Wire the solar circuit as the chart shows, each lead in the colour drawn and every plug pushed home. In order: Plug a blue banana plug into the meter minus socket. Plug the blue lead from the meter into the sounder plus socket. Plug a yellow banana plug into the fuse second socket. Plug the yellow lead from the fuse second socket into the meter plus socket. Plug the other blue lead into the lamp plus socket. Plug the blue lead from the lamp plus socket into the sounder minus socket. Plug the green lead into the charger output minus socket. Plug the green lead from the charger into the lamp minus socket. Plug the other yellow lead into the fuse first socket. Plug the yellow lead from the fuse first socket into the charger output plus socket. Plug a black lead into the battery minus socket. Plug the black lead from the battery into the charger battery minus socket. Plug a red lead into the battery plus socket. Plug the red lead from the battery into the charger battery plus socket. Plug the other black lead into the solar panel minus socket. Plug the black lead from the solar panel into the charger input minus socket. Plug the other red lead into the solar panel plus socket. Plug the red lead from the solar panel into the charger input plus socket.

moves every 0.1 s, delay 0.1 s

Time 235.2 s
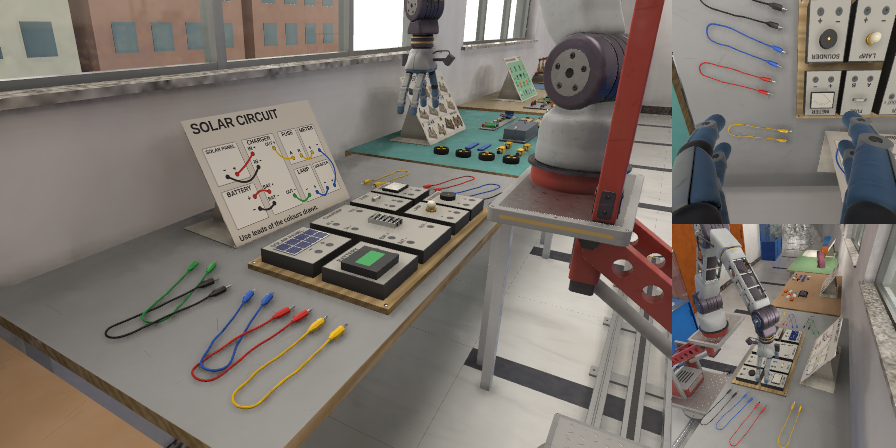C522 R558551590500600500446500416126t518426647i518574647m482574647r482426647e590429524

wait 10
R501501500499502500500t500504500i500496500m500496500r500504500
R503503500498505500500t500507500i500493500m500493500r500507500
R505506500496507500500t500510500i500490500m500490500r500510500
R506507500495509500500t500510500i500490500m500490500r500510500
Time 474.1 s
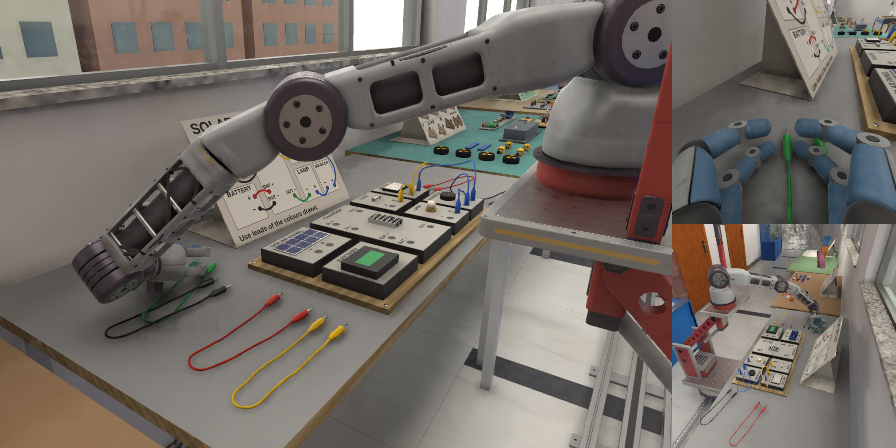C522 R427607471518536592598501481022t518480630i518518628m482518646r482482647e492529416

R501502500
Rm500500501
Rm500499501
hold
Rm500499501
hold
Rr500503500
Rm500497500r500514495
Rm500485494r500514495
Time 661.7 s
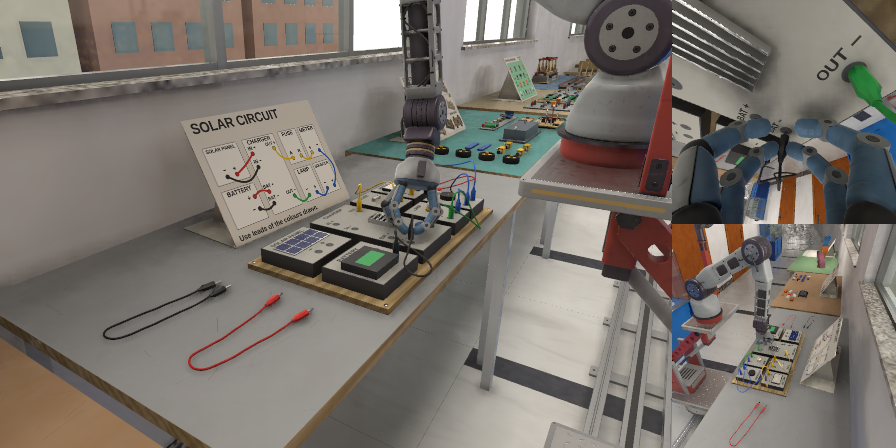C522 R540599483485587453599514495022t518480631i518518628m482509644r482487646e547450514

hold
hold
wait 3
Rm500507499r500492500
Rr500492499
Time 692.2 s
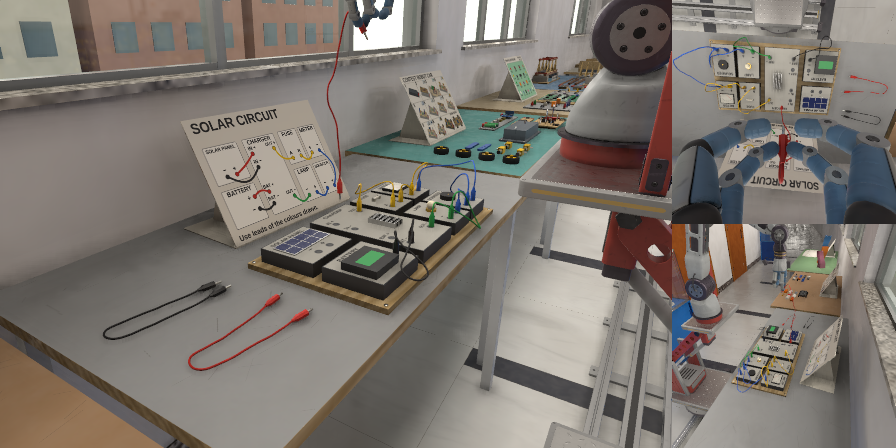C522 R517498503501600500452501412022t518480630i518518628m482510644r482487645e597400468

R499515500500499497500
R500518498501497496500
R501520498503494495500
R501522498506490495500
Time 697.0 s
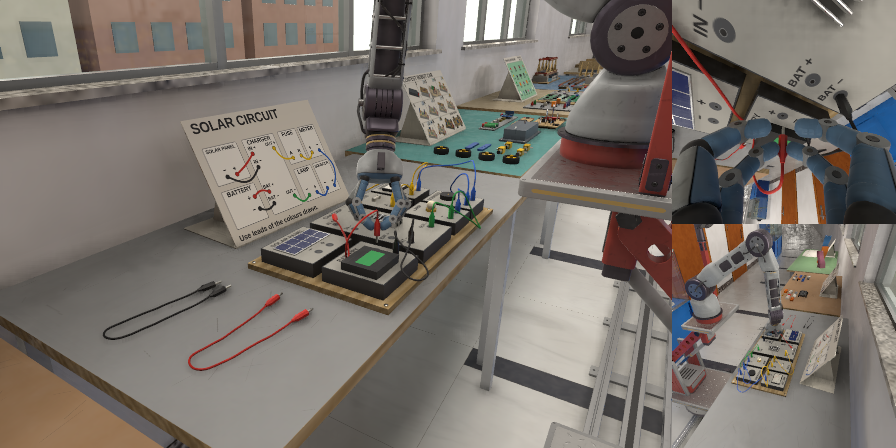C522 R522593474495587450600503495022t518480630i518518628m482510644r482487645e540446498

hold
hold
hold
hold
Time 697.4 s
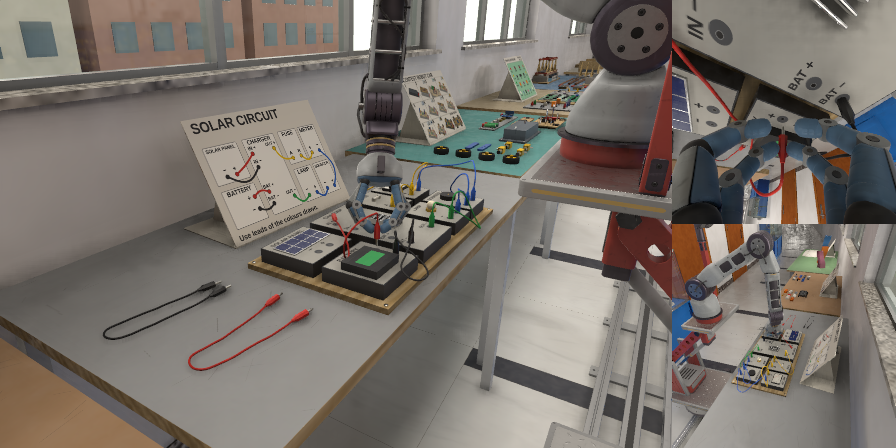C522 R522594475495587450600503495022t518480630i518518628m482510644r482487645e540446498

hold
hold
hold
hold
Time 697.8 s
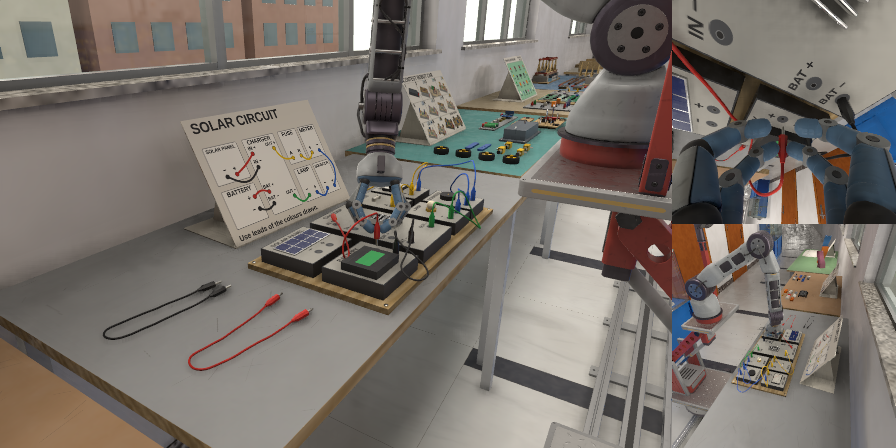C522 R522594475495587450600503495022t518480630i518518628m482510644r482487645e540446498

hold
hold
hold
hold
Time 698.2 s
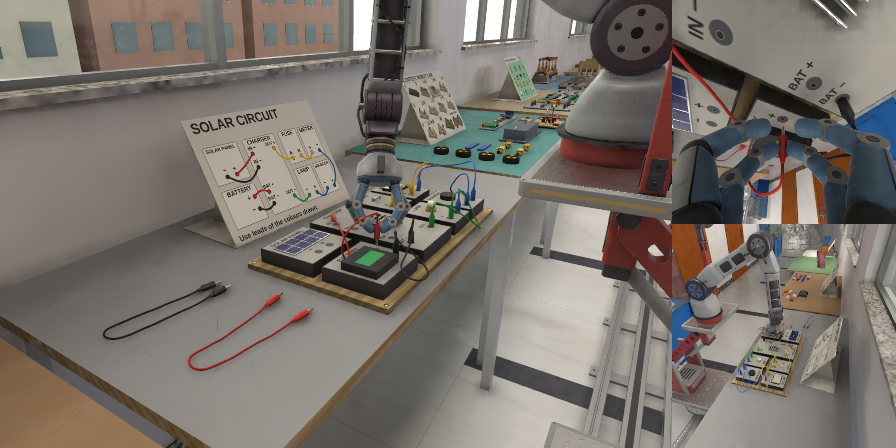C522 R522594475495587450600503495022t518480630i518518628m482510644r482487645e540446498

hold
hold
hold
hold
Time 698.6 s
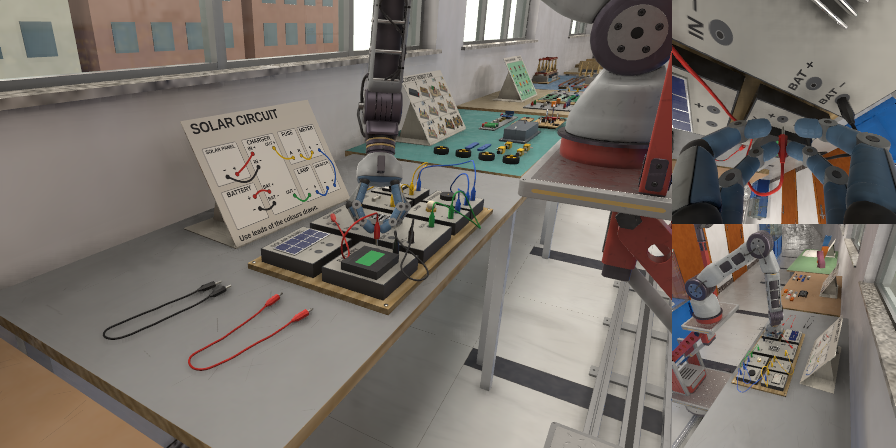C522 R522594475495587450600503495022t518480630i518518628m482510644r482487645e540446498

R500502501
R500504502501500500500
R500505502
R499504502502500499500
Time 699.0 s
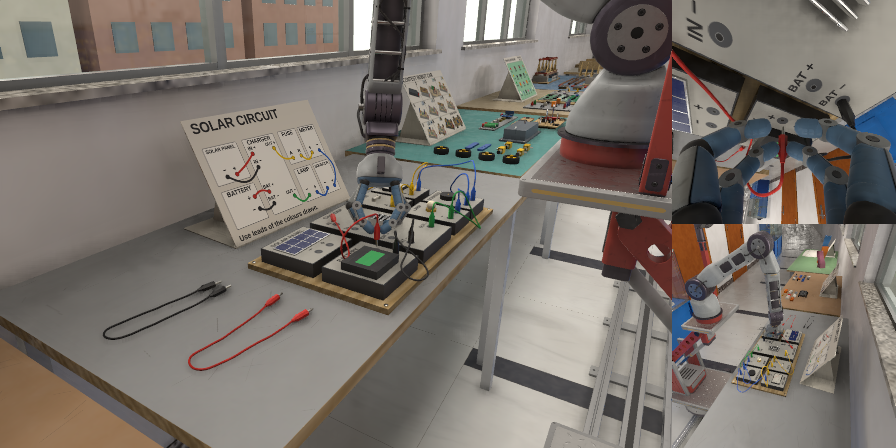C522 R522595475495587451600503495022t518480630i518518628m482510644r482487645e539447499

R499504501
R500503500
R500503500
R500503500
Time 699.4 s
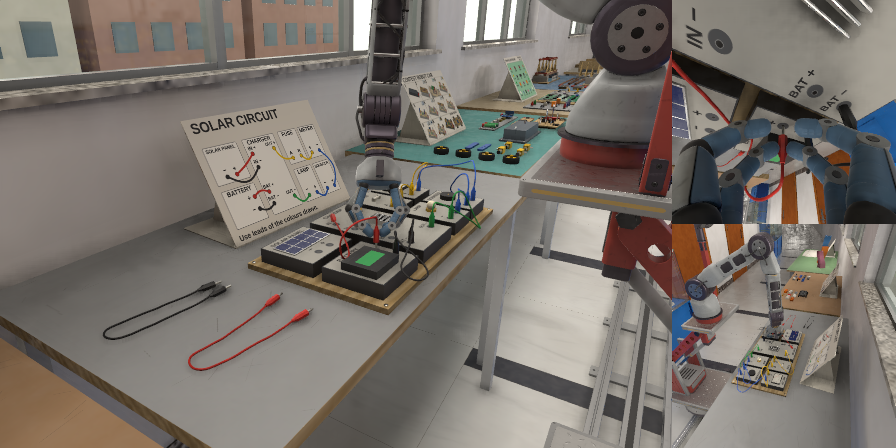C522 R522596475495588452600502495022t518480630i518518628m482510644r482487645e539448498

R500503500
R500502500
R500502500
R500502500
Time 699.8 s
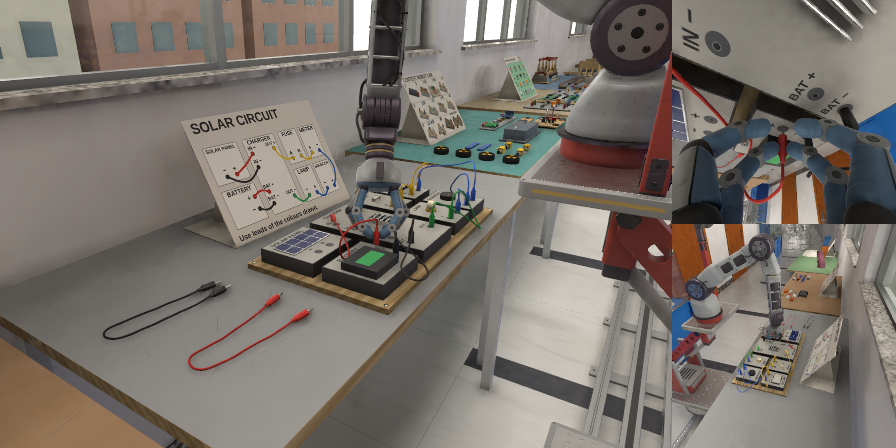C522 R522597475495588452600502495022t518480630i518518628m482510644r482487645e538449499

hold
hold
R500502500
R500503500
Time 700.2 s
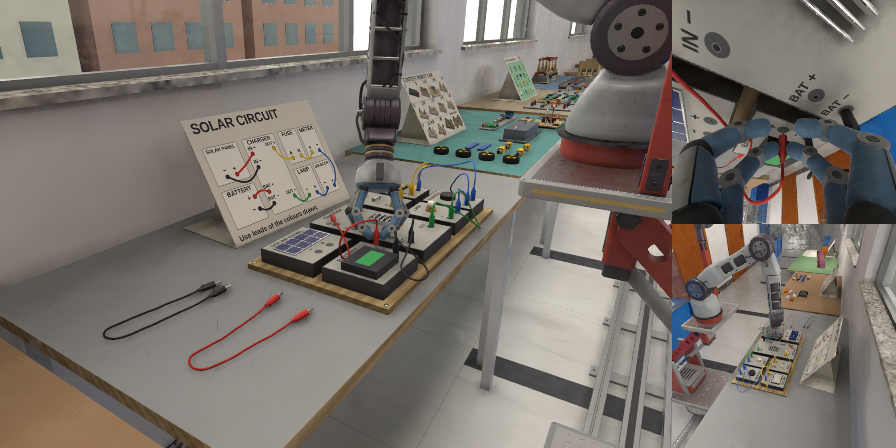C522 R522597475495588452600503495022t518480630i518518628m482510644r482487645e538449499

R500504500
R501505500
R500505500
R500504500
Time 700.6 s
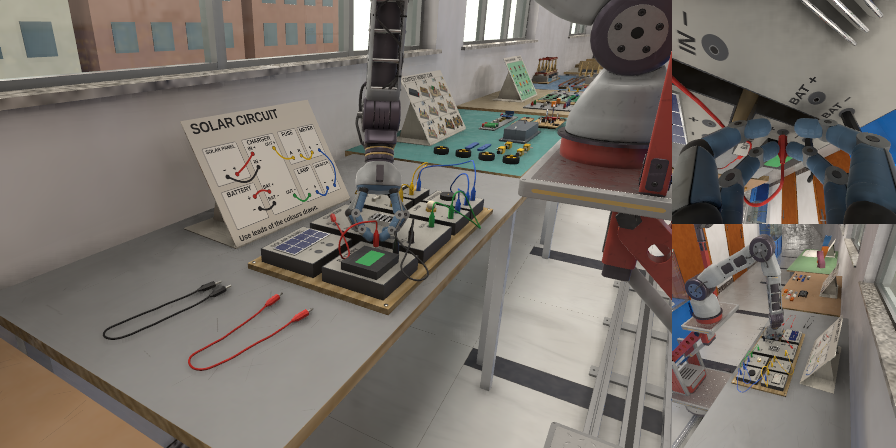C522 R522599476495588452600502495022t518480630i518518628m482510644r482487645e537450499

hold
hold
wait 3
Rm500507499r500492500
Rr500492499
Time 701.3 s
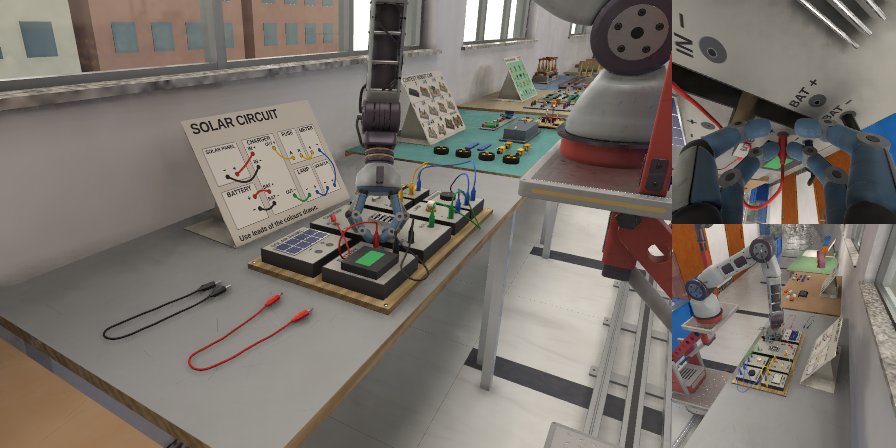C522 R522599476495588452600503495022t518480630i518518628m482510644r482487645e537451499

Rm500507498r500493498
Rm500509501r500496500
Rm500504503r500500502
Rm500500503r500503502
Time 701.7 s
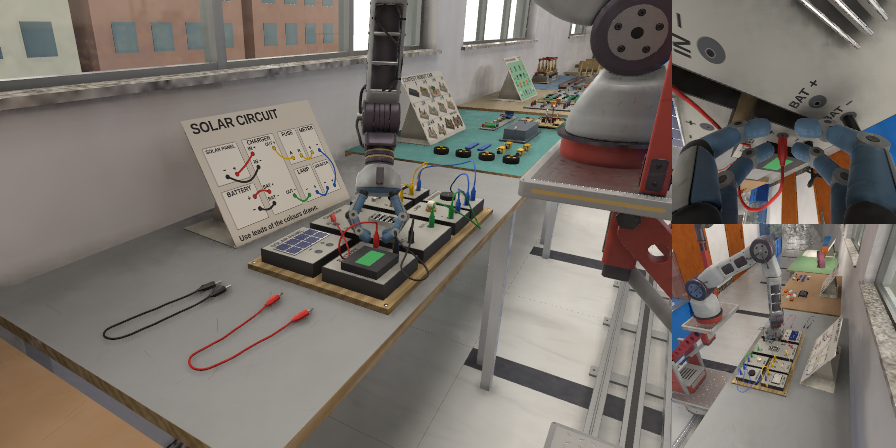C522 R522600476495588452600502495022t518480630i518518628m482519643r482479644e537451499

Rm500498502r500503502
Rm500498502
hold
Rm500500501
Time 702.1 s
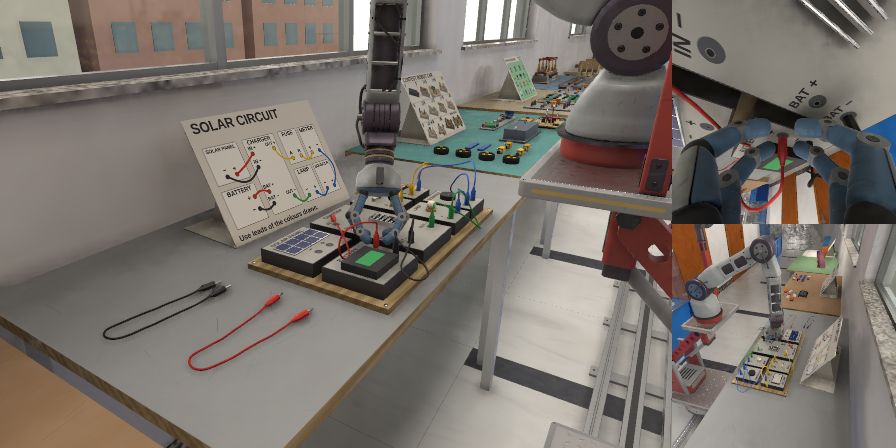C522 R522600476495588452600502495022t518480631i518518628m482518647r482482646e537451499

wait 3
R500498499501500500500
R500495499503500499500
R499492499506500498500
R498490499507500498500
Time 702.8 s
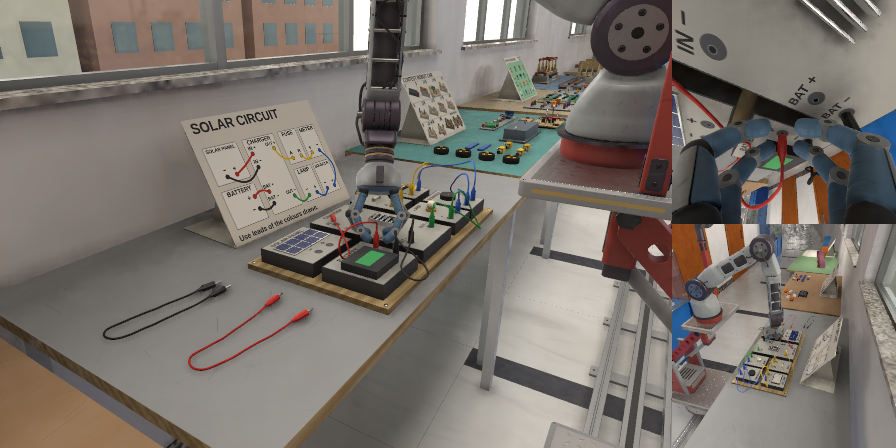C522 R522598475496590456600501495022t518480631i518518628m482518647r482482646e538448497

R498491498507500499500
R499493499505500499500
hold
hold
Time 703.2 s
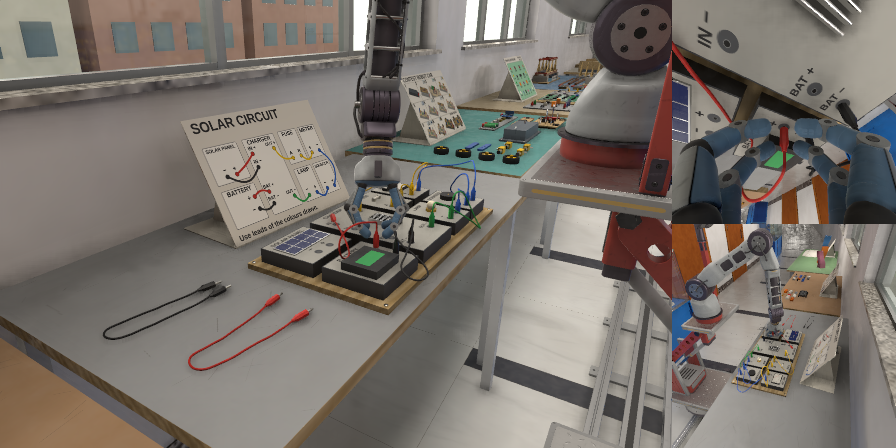C522 R521595475498593462600500495022t518480631i518518628m482518647r482482646e539444492

R499500500
hold
hold
Rm500490499r500509500
hold
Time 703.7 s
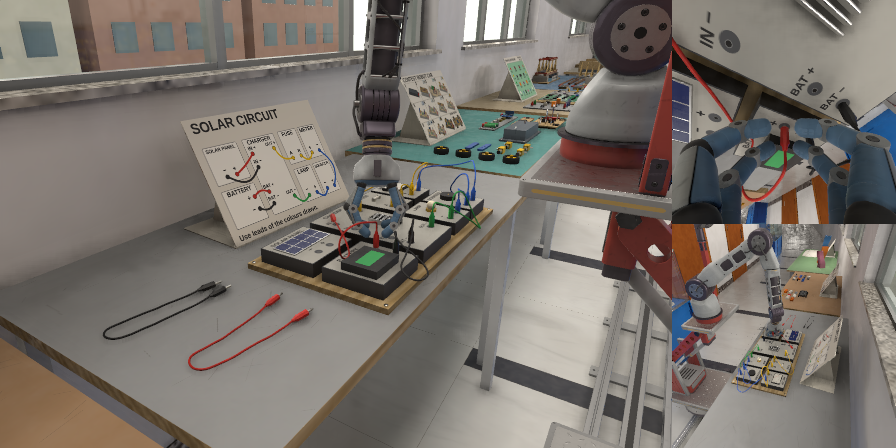C522 R521595475498593462600500495022t518480631i518518628m482517647r482483647e539444492

Rm500490499r500510499
Rm500494499r500507499
Rm500491498r500509498
Rm500488497r500513496
Rm500487495r500514494
Rm500485493r500515493
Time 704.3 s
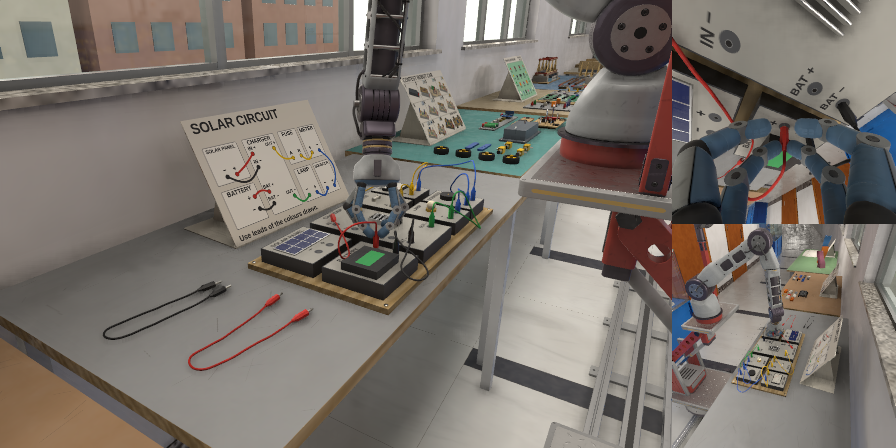C522 R521595475498593462600500495022t518480631i518518628m482509647r482490647e539444492

Rr500515493
R500501500501500500500m500485493
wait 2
R500502500
R500503500
R500504500
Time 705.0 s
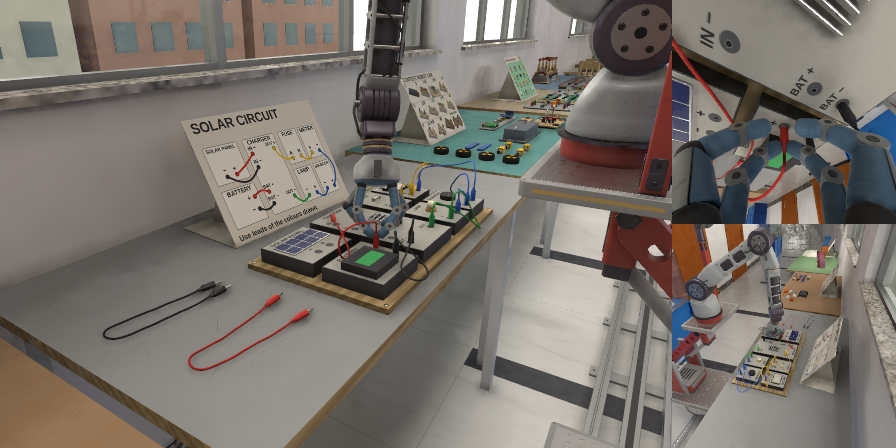C522 R521595475498593463600500495022t518480631i518518628m482509647r482490647e539444492

R501506500
R500506500
R500506500
R500506500
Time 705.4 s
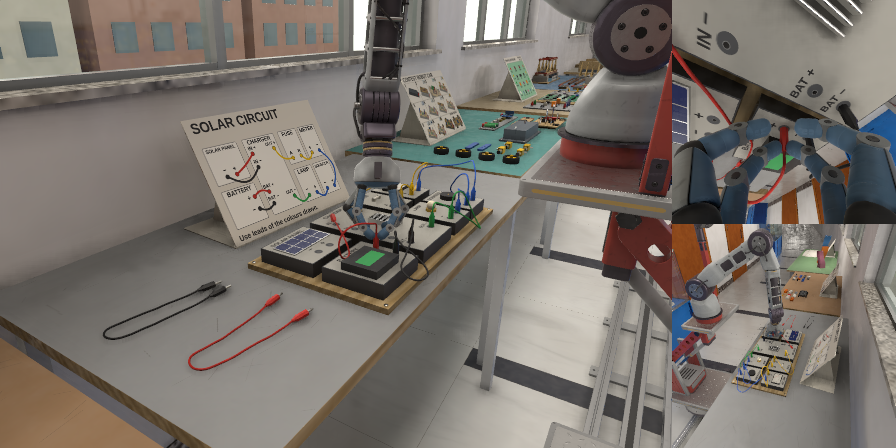C522 R521596475498593463600501495022t518480630i518518628m482509647r482490647e538445492

R500507500
R500507500
R500507500m500496498r500505498
Rm500493497r500508497
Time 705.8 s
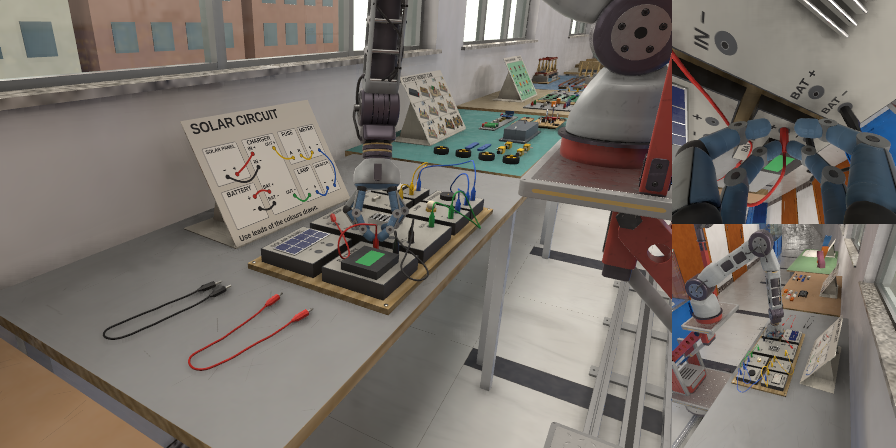C522 R521597475498592462600501495022t518480630i518518628m482510646r482490646e537446493

Rm500490497r500511496
Rm500488496r500513495
Rm500489497
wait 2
R500502501
R501500501
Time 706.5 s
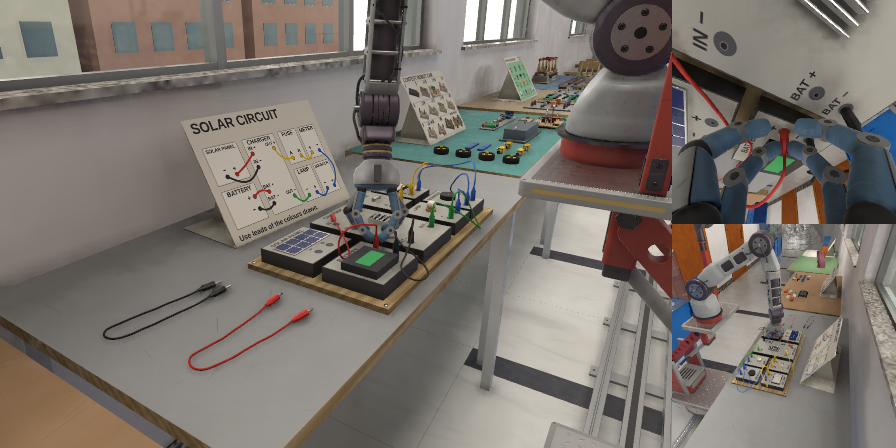C522 R521597475498593462600501495022t518480630i518518628m482511647r482490646e537446493

R501498500
R500496500
R500496500m500494498r500506498
Rm500491496r500509497
